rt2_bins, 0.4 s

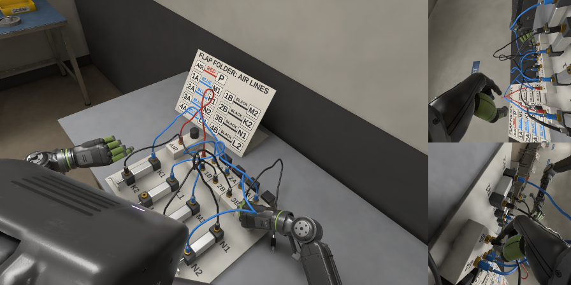R 464 -189 76, 83 31 -47, -40 91 -10, 1, tips 16 34 124, 16 56 125, 7 45 63, -10 43 55, -22 42 51. L 503 200 206, 84 -42 -34, 24 85 -47, 17, tips 15 -24 125, 15 -70 125, 7 -44 74, -10 -40 66, -21 -39 59. Base. Camera -16 -129 826, 70 8 -71, 17 -98 6

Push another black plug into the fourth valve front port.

0 129 128 125 132 144 128 255 128 128 128 128 128 128 128 128 128 128 128 128 128 128 128 128 128 128 128 128 128 209 128 128 128 128 128 128 128 128 128 128 128 128 128 128 128 128 128 128
